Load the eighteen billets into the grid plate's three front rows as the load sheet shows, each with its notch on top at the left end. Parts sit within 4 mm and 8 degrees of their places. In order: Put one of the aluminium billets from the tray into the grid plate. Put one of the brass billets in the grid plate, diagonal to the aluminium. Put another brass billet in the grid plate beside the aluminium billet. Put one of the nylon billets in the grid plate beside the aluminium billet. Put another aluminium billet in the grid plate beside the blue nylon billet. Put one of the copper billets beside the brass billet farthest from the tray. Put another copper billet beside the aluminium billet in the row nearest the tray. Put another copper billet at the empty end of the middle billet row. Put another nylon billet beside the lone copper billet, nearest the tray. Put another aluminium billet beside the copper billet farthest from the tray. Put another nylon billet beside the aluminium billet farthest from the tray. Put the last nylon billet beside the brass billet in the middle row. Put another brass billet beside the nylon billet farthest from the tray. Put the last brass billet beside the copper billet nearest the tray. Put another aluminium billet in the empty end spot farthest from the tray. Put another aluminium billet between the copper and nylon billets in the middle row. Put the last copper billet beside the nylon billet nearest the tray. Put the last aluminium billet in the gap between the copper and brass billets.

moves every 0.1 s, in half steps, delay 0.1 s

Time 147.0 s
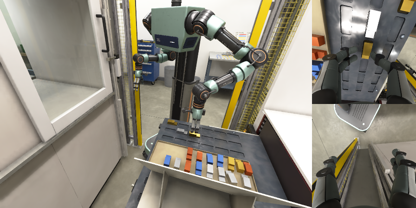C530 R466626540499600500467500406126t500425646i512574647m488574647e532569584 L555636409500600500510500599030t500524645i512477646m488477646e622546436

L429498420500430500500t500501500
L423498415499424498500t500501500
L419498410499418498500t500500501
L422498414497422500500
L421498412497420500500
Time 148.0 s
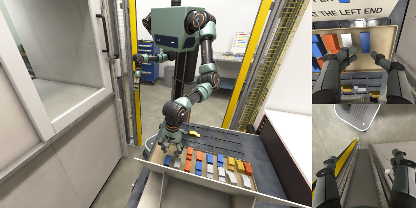C530 R466626540500600500467500406126t500425646i512574647m488574647e532569584 L516637366500600501406500533032t500525646i512477646m488476646e567570426

L492508489498488501500
L499508498
L501506502
hold
L500500500
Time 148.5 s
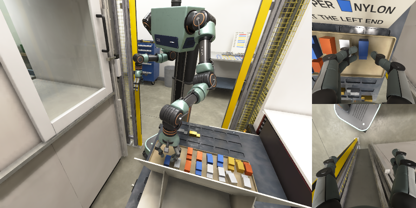C530 R466626540500600500467500406126t500425646i512574647m488574647e532569584 L515639364500600500404500528032t500525646i512477646m488476646e565569426

hold
hold
hold
L502510503499500498500
L501524502
L497524502
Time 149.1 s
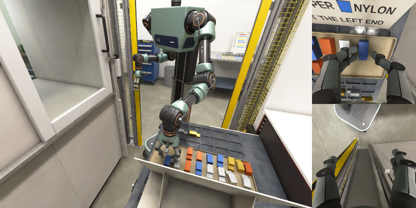C530 R466626540500600500467500406126t500425646i512574647m488574647e532569584 L515642364500600500404500528032t500525646i512477646m488476646e563569426

L494516505
hold
L498500504
L501498502
hold
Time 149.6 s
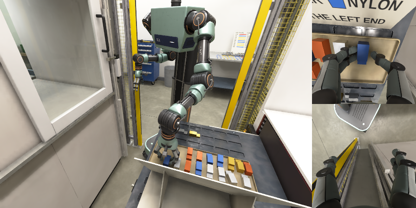C530 R466626540500600500467500406126t500425646i512574647m488574647e532569584 L514645364500600500404500529032t500525646i512477646m488476646e561570426

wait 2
Lt500495500i500505500m500504500
hold
Lt500495500
Lt500495500i500505500m500504500
Lt500499500i500500501m500504500
Lt500495498i500503499m500502499
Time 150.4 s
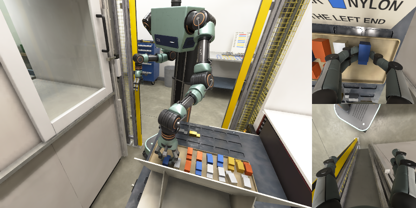C530 R466626540500600500467500406126t500425646i512574647m488574647e532569584 L514645364500600500404500529023t500520646i512481647m488480647e561570426

Lt500486494i500510496m500509497
Lt500478490i500517493m500515494
L500490503
L501474502m500516495
L501464502t500480491i500517494
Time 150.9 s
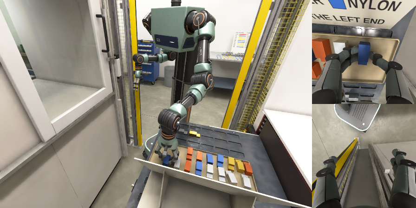C530 R466626540500600500467500406126t500425646i512574647m488574647e532569584 L514641364500600500404500528020t500518645i512482646m488480646e562570426

L500458503
L503462510500506500500
L505472521500514500500
L507486544500530500500
L512494573500550500500
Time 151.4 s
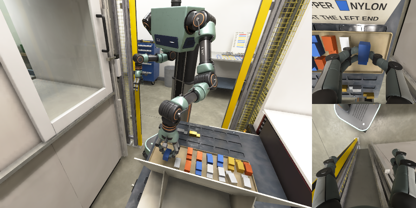C530 R466626540500600500467500406126t500425646i512574647m488574647e532569584 L515635371500600499411500545020t500518645i512482646m488480646e569571428

L515498595502564499500
L515498605502574499500t500481492i500516494m500515495
L517498611501578502500
L518498613501580502500
L517498611502578499500
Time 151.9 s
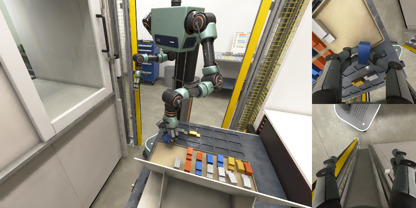C530 R466626540500600500467500406126t500425646i512574647m488574647e532569584 L520635400500600499462500593020t500518645i512482646m488480646e583577445

L517500611502578499500
L515500605502574499500
L514498594500566500500
L510506572500552500500
L508522548502536499500
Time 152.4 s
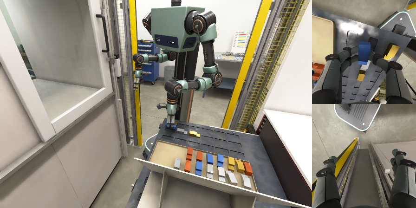C530 R466626540500600500467500406126t500425646i512574647m488574647e532569584 L524636425500600499521501598020t500518645i512482646m488480646e589580468

L503532525502518499500
L501534509
L501528502
L500518500
L500510500
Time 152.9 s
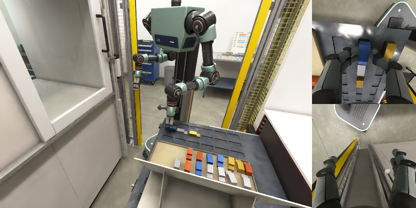C530 R466626540500600500467500406126t500425646i512574647m488574647e532569584 L524643427500600500526500597020t500518645i512482646m488480646e588580473

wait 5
L500500500
hold
hold
hold
L498502501
L496506501500498500500
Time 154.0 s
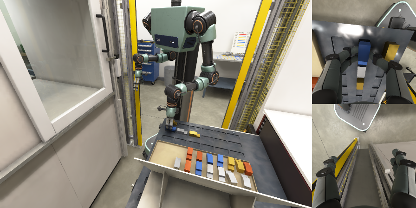C530 R466626540500600500467500406126t500425646i512574647m488574647e532569584 L524644426500600500526500597020t500518645i512482646m488480646e588580473

L497510500
L500510500
L500510500
L498510501t500482493m500515494
hold
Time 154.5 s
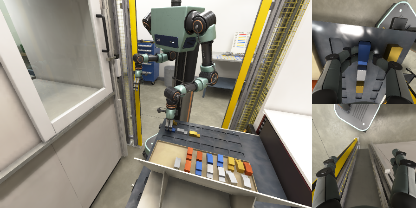C530 R466626540500600500467500406126t500425646i512574647m488574647e532569584 L524647426500600500525500597020t500518645i512482646m488481646e587581473

hold
L501500502
hold
Lt500486495i500512496m500511497
L500502500t500495499i500504499m500504499
Lt500501500i500499500m500499500
L500500500t500502500i500498500m500498500
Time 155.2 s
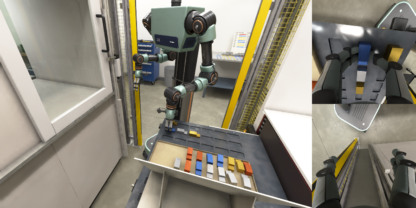C530 R466626540500600500467500406126t500425646i512574647m488574647e532569584 L523647426500600500525500597022t500520646i512481646m488480646e587581474

L500496500t500503500i500497500m500497500
L500482500t500503500i500497500m500497500
L500468500i500497500
L501458502t500502500m500499500
L502456499t500502500i500498500
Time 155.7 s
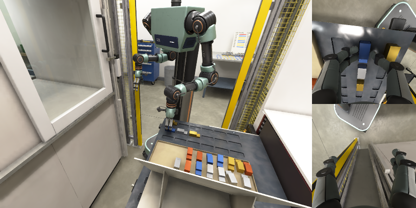C530 R466626540500600500467500406126t500425646i512574647m488574647e532569584 L523643426500600500525500597029t500523646i512478646m488477646e588580473

L502468486500492500500
L502480469500478500500m500499500
L502490439500460500500
L505496415500444500500
L505498395500430500500
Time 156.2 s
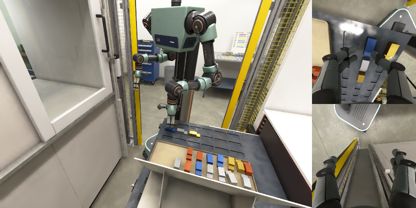C530 R466626540500600500467500406126t500425646i512574647m488574647e532569584 L524636414500600500497500600032t500525646i512476646m488476646e590578458

L504498388500426500500
L506498386498424501500
L508498382498422501500
L508496385498422501500
L506496386498424501500
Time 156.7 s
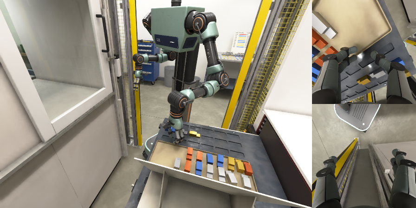C530 R466626540500600500467500406126t500425646i512574647m488574647e532569584 L526636382500600500431500573032t500525646i512476646m488476646e585572434

L506496396498430501500
L505498412499440498500
L503502440499458498500
L502506466497476500500
L502508486497490500500
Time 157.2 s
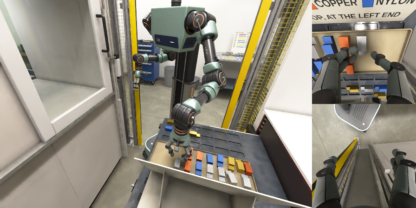C530 R466626540500600500467500406126t500425646i512574647m488574647e532569584 L527637361500600501406500534032t500525646i512476646m488476646e574567423

L502508499
L500504503
L500502503
hold
hold
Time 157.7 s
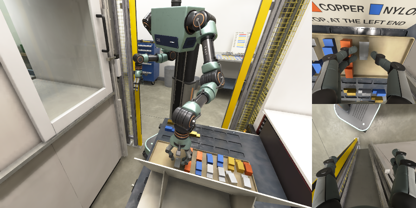C530 R466626540500600500467500406126t500425646i512574647m488574647e532569584 L527639360500600500405500531032t500525646i512476646m488476646e573567423

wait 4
L501496504
hold
hold
hold
L501512504500498500500
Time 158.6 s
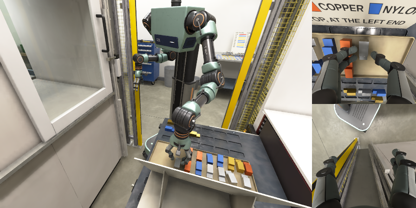C530 R466626540500600500467500406126t500425646i512574647m488574647e532569584 L527639360500600500405500531032t500525646i512476646m488476646e574567424

L499524506
L495524506
L494516505
L495508504
hold
